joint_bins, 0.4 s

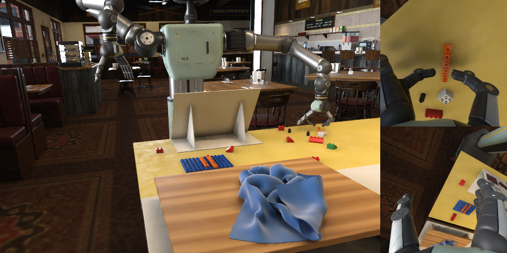R joints 26 130 -9 142 -70 38 17, 279 -401 350, 0 0 -100, -49 87 0, 126, tips 0 -75 145, 23 74 147, 0 74 147, -23 74 147. L joints 98 105 -124 92 -64 -3 -45, 254 652 25, 0 0 -100, 55 84 0, 28, tips 0 24 129, 23 -103 129, 0 -22 131, -23 -102 129. Torso joints 732. Base. Camera 1552 -350 450, -94 21 -26, 22 97 -3

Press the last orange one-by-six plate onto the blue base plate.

128 128 128 128 128 128 128 255 128 128 128 128 128 128 128 128 128 128 128 128 128 127 127 128 129 128 128 58 128 128 128 128 128 128 128 128 128 128 128 128 128 128 128 128
